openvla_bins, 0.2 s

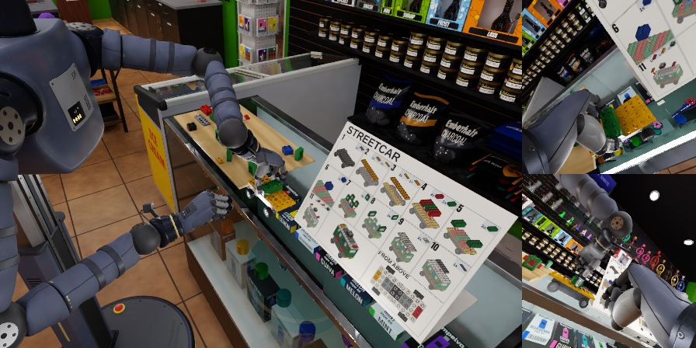R -78 89 914, 77 18 61, 45 -84 -32, 0, tips 21 44 80, 18 47 124, 6 43 74, -10 40 66, -22 39 60. L 28 34 1019, 0 82 58, -84 31 -44, 37, tips 14 -11 124, 13 -83 125, 6 -45 63, -10 -43 56, -22 -41 52. Base. Camera 674, 0 -82 -58

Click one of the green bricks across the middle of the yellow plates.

128 128 128 128 128 128 0 128 128 128 128 128 128 128 128 128 128 128 128 128 128 128 128 131 131 128 128 128 60 128 128 128 128 128 128 128 128 128 128 128 128 128 128 128 128 128 128
